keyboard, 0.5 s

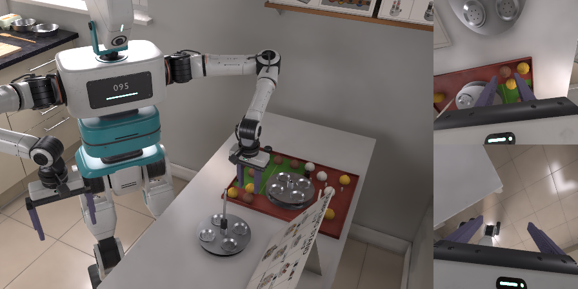R -403 819 787, 0 100 0, -89 0 -45, 128. L 129 906 1072, 6 99 11, -87 0 50, 49. Base. Camera 1758, 1 56 83, 100 -2 0

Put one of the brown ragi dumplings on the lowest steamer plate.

L> f6 w1 e1
